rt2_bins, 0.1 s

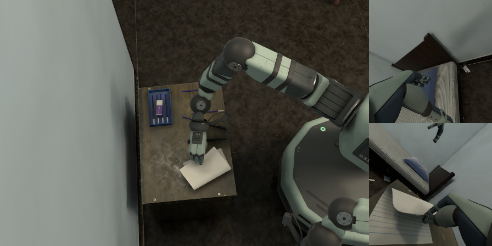R 383 -440 429, 25 22 -94, 82 47 33, 0, tips 11 36 105, 14 45 106, 5 37 58, -8 35 51. L 544 -48 634, 0 0 -100, -100 0 0, 81, tips 13 10 103, 18 -89 104, 3 -89 105, -11 -90 102. Camera 702 -156 1677, -29 -31 -91, -65 76 -5

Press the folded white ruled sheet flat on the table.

0 128 128 128 128 128 128 254 128 128 128 128 128 128 128 128 128 128 128 128 128 128 128 128 128 128 0 128 128 128 128 128 128 128 128 128 128 128 128
